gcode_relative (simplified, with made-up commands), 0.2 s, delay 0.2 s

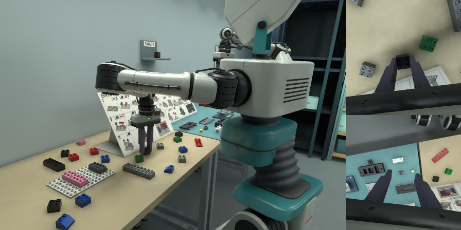R 430 -260 293, 0 0 -100, 0 100 0, 57. L 432 235 23, 1 0 -100, -7 100 0, 30. Base. Camera -365 770 438, 73 -63 -25, -64 -76 4

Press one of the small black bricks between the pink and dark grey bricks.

T2 G91 G1 X-6.1 Y40.5 Z20.7 A-0.2 B0.3 C-11.2 S0.0
